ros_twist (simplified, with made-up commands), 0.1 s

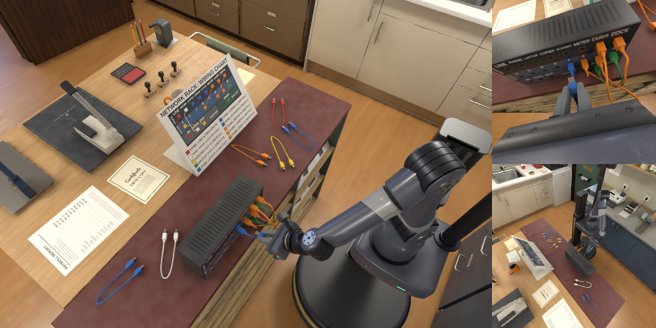R 349 -361 999, 2 -71 -70, -100 -5 3, 15. Base. Camera 735 -166 2005, -48 -33 -82, -57 82 0

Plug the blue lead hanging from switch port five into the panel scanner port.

twist: {linear: {x: 0.004, y: -0.069, z: -0.002}, angular: {x: -0.01, y: -0.05, z: -0.06}}
gripper: {position: 0.000}
cmd_vel: {linear: {x: 0.000, y: 0.000}, angular: {z: 0.00}}
